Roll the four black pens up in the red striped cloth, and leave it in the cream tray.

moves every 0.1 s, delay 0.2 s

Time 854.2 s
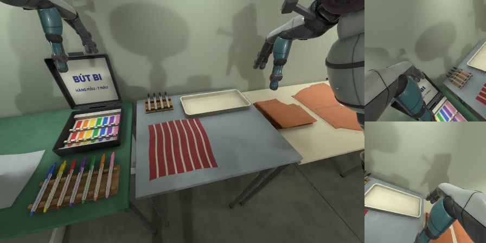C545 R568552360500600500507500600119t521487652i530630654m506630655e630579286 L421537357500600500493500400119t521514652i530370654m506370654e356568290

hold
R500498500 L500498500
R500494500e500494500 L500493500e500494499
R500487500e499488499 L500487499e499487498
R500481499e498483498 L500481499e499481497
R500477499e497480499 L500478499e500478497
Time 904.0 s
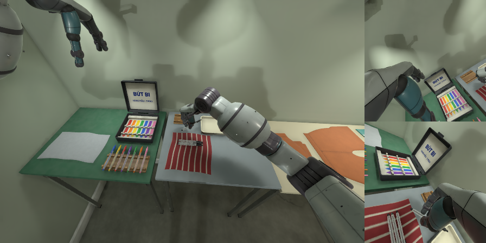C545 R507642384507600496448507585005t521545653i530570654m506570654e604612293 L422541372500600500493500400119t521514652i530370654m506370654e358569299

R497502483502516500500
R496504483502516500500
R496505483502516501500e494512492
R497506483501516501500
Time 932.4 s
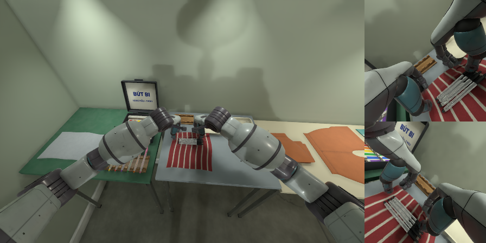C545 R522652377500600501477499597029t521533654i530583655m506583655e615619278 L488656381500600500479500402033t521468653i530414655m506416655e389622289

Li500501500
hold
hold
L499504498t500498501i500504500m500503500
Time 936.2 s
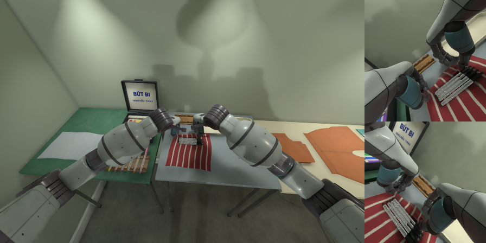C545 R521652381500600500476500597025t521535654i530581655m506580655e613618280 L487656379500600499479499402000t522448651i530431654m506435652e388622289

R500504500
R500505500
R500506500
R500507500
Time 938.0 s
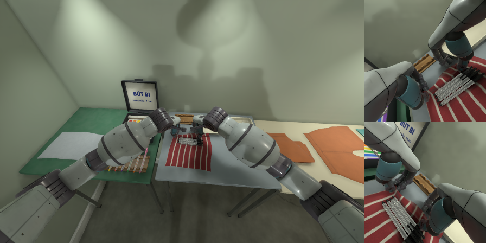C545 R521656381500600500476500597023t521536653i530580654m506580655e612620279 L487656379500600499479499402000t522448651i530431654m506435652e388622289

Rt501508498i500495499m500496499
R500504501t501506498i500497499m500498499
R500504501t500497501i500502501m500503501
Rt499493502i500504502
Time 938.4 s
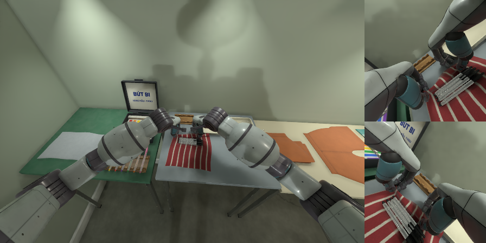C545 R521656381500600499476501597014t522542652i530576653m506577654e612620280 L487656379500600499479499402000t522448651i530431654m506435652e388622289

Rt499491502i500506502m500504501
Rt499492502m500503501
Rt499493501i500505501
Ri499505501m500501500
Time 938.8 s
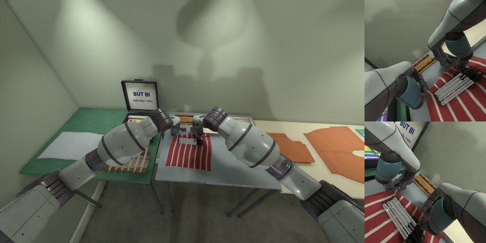C545 R521656381500600500476500597022t521537653i530579654m506580655e612620279 L487656379500600499479499402000t522448651i530431654m506435652e388622289

Rt500500501i500499501m500497500
R501504497t500503500i500499500m500498500
R501504496t501512497i500493498m500496498
R501504497t502521493i500485495m500493497
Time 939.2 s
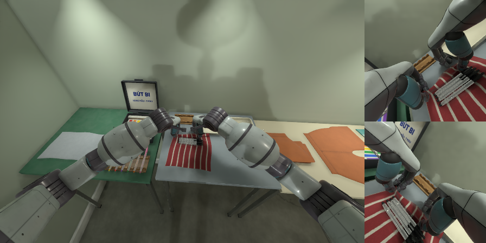C545 R521656381500600500476500597023t521536653i530580655m506579655e612620279 L487656379500600499479499402000t522448651i530431654m506435652e388622289

Rt502523493i500485495m500492497
Rt502515495
Rt501508498i500495499
Rt501506498i499495499m500499500
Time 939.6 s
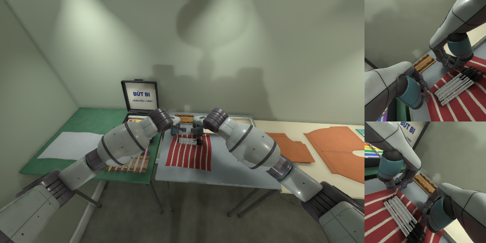C545 R521657380500600500476500597000t522552649i530569652m506571652e612620278 L487656379500600499479499402000t522448651i530431654m506435652e388622288

Rt501503500i499497500m500501501
Rt501499501i500499501m500501502
Rt501497502i500501501m500502502
Rt501496502
R500502499t501502500i500499500m500498500
R501503497t501506498i500496499m500497499
R501503496i500496499
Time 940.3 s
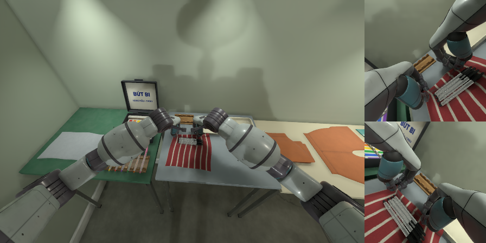C545 R521656380500600500476500597000t522550651i530569653m506572653e612620279 L487656379500600499479499402000t522448651i530431654m506435652e388622289

Rt500504499i500497499
R500504499t500502500i500498500m500500501
Rt500501500
Rt501500500i500499500
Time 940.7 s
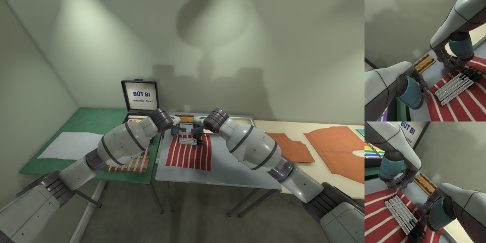C545 R521656380500600500476500597000t522551651i530569653m506569653e613620278 L487656379500600499479499402000t522448651i530431654m506435652e388622289

Rt500499500
Rt500498501i500501500
Rt501503500i500498500m500499500
Rt501510497i500493498m500497499
Rt502517494i499488496m500494498
Rt502517493i499487495
Rt503517493m501496498
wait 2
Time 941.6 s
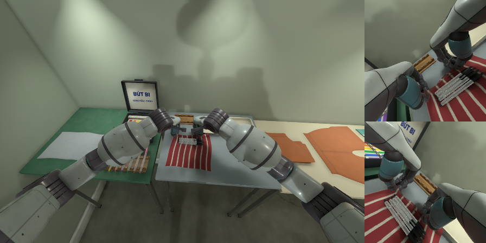C545 R521656380500600500476500597000t521552651i529568653m506566653e613620278 L487656379500600499479499402000t522448651i530431654m506435652e388622289

hold
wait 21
R500502499 L500498500
R500499498 L500495500
R500497497 L500493501501500500500
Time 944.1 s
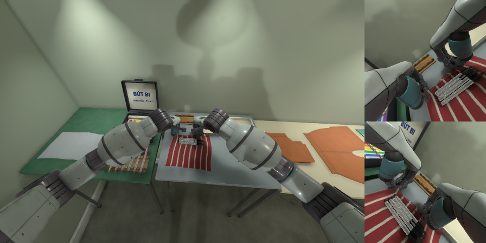C545 R521656379500600500476500597000t521552651i529568654m507566653e613620278 L487656379500600499479499402000t522448651i530431654m506435652e388622289

R500495497499499500500 L500494500
R500494497 L499494499
R499494497 L499494498
R499495497 L500495497
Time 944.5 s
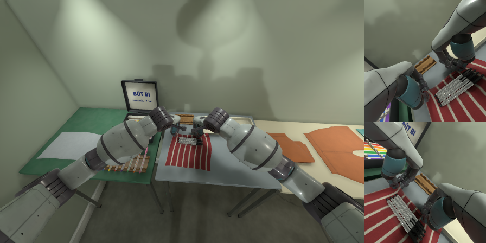C545 R521654378500600499475501597000t521552651i529568654m507566653e614620278 L487653379500600500479500402000t522448651i530431654m506436652e388621289

R500495496 L500496496
R500496495 L500496495
R500497495 L500496495
R500498497 L500498496
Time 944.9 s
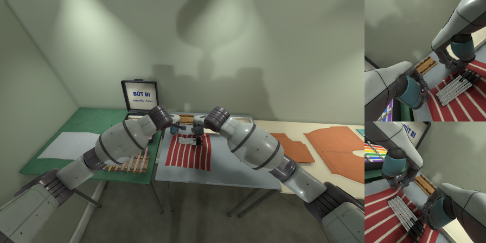C545 R521652376500600499475501597000t521552651i529568654m507566653e614619278 L487651378500600500479500402000t522448651i530431654m506436652e387621289

hold
hold
hold
hold
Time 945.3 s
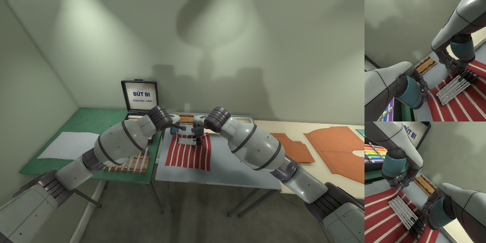C545 R521652376500600499475501597000t521552651i529568654m507566653e614619277 L487650377500600500479500402000t522448651i530431654m506436652e387621289

hold
hold
hold
hold
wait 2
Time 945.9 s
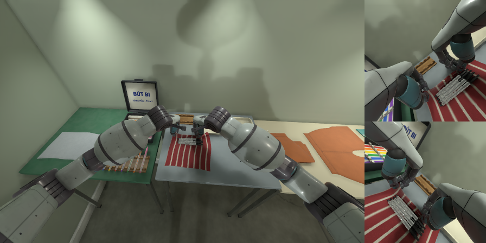C545 R521652376500600499475501597000t521552651i529568654m507566653e614619277 L487650377500600500479500402000t522448651i530431654m506436652e387621289

hold
hold
hold
hold
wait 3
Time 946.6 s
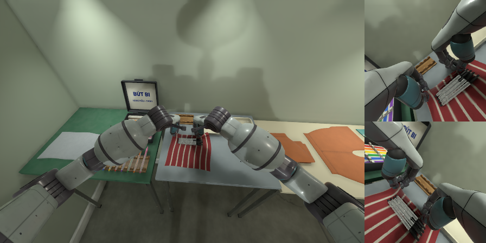C545 R521652376500600499475501597000t521552651i529568654m507566653e614619277 L487650377500600500479500402000t522448651i530431654m506436652e387621289

hold
hold
hold
hold
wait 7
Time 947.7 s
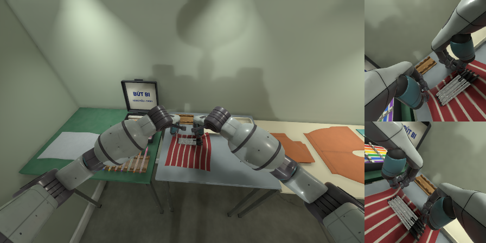C545 R521652376500600499475501597000t521552651i529568654m507566653e614619277 L487650377500600500479500402000t522448651i530431654m506436652e387621289

hold
hold
hold
hold
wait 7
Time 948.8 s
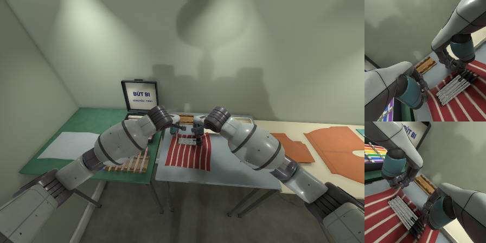C545 R521652376500600499475501597000t521552651i529568654m507566653e614619277 L487650377500600500479500402000t522448651i530431654m506436652e387621289

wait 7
R500498499501500499500 L500498499501500500500
R500496497 L500497497
R499494495502500500500 L500494495502500500500
R500492493503501500500 L500493494503500500500
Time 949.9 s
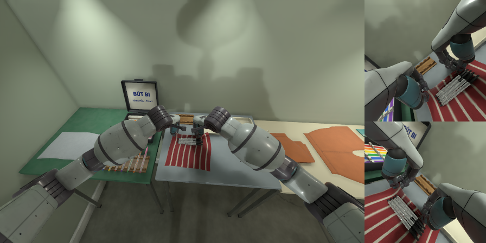C545 R521651375501600500475500597000t521552651i529568654m507566653e615619277 L487650376500600501479501402000t522448651i530431654m506436652e387621288

R500492492504501500500 L499492493504500500500
R499492492504500500500 L499493492503500500500
R499494492504500500500 L499495491503500499500
R499496491504500499500 L499497491504500499500
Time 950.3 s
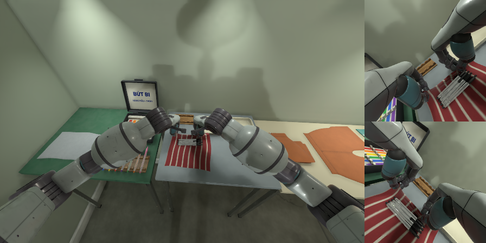C545 R521648372501600505476495597000t521552651i529568654m507566653e616620275 L487647373500600505479505402000t522448651i530431654m506436652e385621286

R499498491504500499500 L499499490504500500500
R498498491504500500500 L500499490504500500500
R498499490503500500500 L500499491503500500500
R498499489503500500500 L499499492503500500500
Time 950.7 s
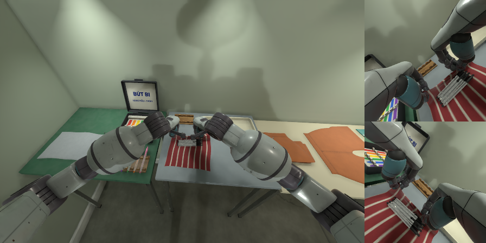C545 R520646369501599511476490596000t521552651i529568654m507566653e618621272 L487646370501599511479511403000t522448651i530431654m506436652e383622283

R499499490504500499500 L499500492504500500500e493499493
R500500491504500499500 L499500492504500500500
R500500493 L500500494
R500501495501500500500 L500500496501500500500
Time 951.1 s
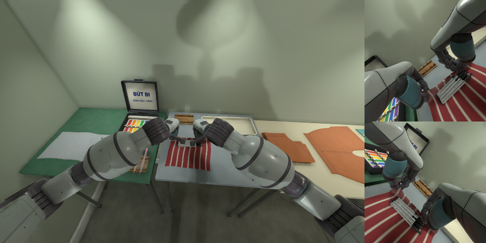C545 R520646365502599516476485596000t521552651i529568654m507566653e619622268 L486646367501599516479516403000t522448650i530431654m506436652e380622280

L500500498
hold
hold
hold
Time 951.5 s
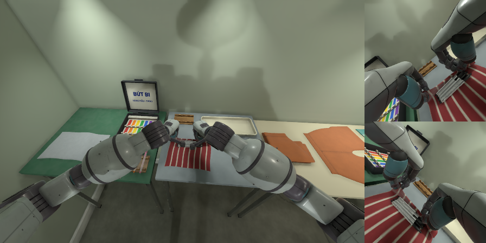C545 R520646364502598517476484596000t521552651i529568654m507566653e620623267 L486646365501599517479517404000t522448650i530431654m506436652e380623279

hold
hold
hold
hold
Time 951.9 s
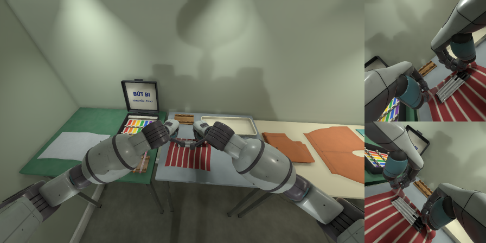C545 R520646364502599517476484596000t521552651i529568654m507566653e620623267 L486646366501599517479517404000t522448650i530431654m506436652e380623279

hold
hold
hold
hold
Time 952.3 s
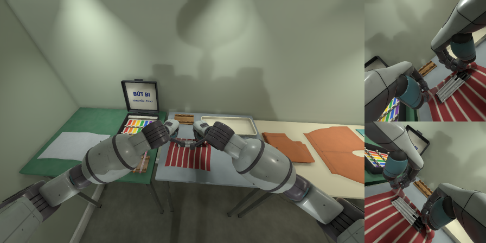C545 R520646364502599517476484596000t521552651i529568654m507566653e620623267 L486646366501599517479517404000t522448650i530431654m506436652e380623279

hold
hold
hold
hold
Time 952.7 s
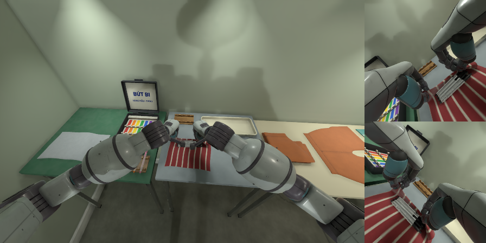C545 R520646364502599517476484596000t521552651i529568654m507566653e620623267 L486646366501599517479517404000t522448650i530431654m506436652e380623279

hold
hold
hold
hold
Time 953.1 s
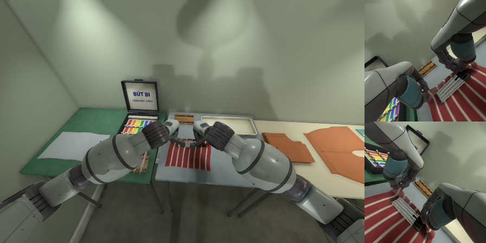C545 R520646364502599517476484596000t521552651i529568654m507566653e620623267 L486646366501599517479517404000t522448650i530431654m506436652e380623279

hold
hold
hold
hold
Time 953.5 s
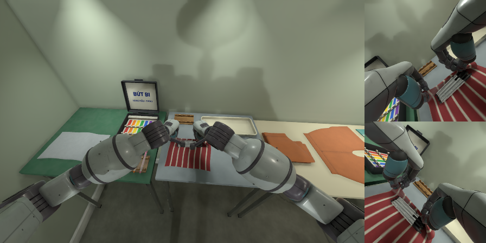C545 R520646364502599517476484596000t521552651i529568654m507566653e620623267 L486646366501599517479517404000t522448650i530431654m506436652e380623279

hold
hold
hold
hold
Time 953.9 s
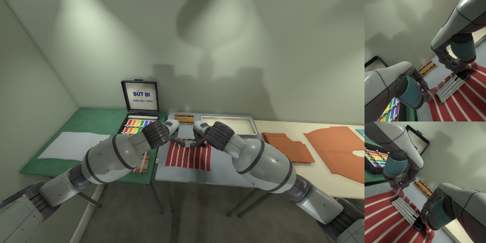C545 R520646364502599517476484596000t521552651i529568654m507566653e620623267 L486646366501599517479517404000t522448651i530431654m506436652e380623279

hold
hold
hold
hold
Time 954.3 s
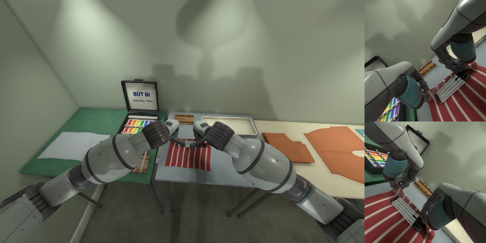C545 R520646364502599517476484596000t521552651i529568654m507566653e620623267 L486646366501599517479517404000t522448650i530431654m506436652e380623279

hold
hold
hold
hold
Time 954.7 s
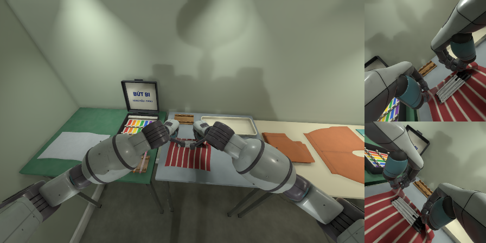C545 R520646364502599517476484596000t521552651i529568654m507566653e620623267 L486646366501599517479517404000t522448650i530431654m506436652e380623279

hold
hold
hold
hold
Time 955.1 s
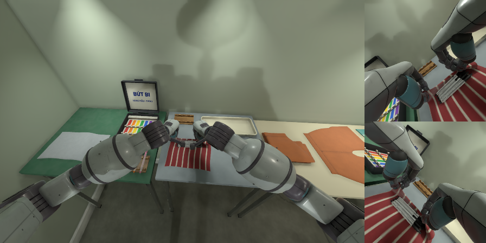C545 R520646364502599517476484596000t521552651i529568654m507566653e620623267 L486646366501599517479517404000t522448651i530431654m506436652e380623279

hold
hold
hold
hold
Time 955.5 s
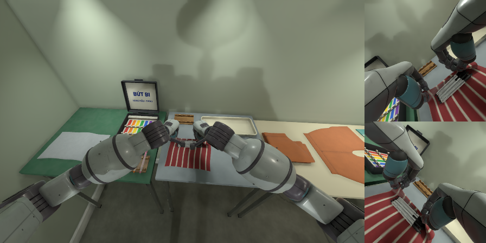C545 R520646364502599517476484596000t521552651i529568654m507566653e620623267 L486646366501599517479517404000t522448650i530431654m506436652e380623279

hold
hold
hold
hold
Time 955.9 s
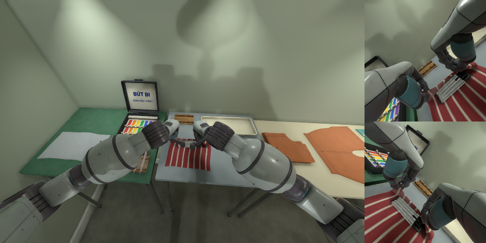C545 R520646364502599517476484596000t521552651i529568654m507566653e620623267 L486646366501599517479517404000t522448650i530431654m506436652e380623279

hold
hold
hold
hold
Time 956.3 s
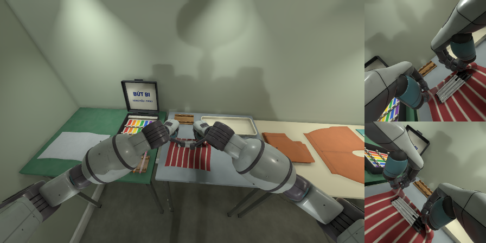C545 R520646364502599517476484596000t521552651i529568654m507566652e620623267 L486646366501599517479517404000t522448650i530431654m506436652e380623279

hold
hold
hold
hold
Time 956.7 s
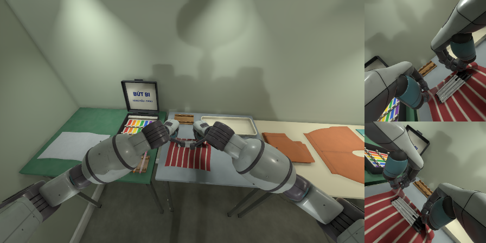C545 R520646364502599517476484596000t521552651i529568654m507566652e620623267 L486646366501599517479517404000t522448650i530431654m506436652e380623279

hold
hold
hold
hold
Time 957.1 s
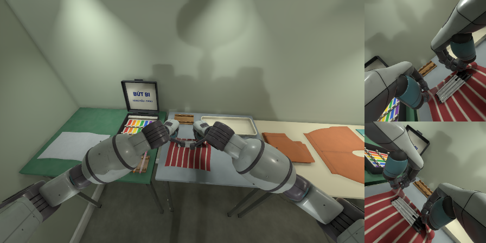C545 R520646364502599517476484596000t521552651i529568654m507566652e620623267 L486646366501599517479517404000t522448650i530431654m506436652e380623279

hold
hold
hold
hold
